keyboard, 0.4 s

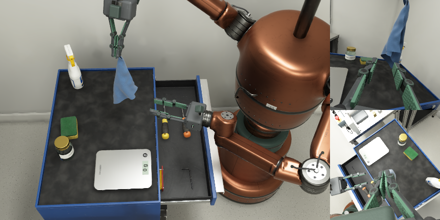R -146 862 868, -12 91 -41, -95 0 30, 2. L -4 1092 802, -96 4 29, 29 0 96, 44. Camera 1369, 2 81 59, 100 -2 0

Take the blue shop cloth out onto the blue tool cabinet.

R> x2 L> a4 r5 w11 q5
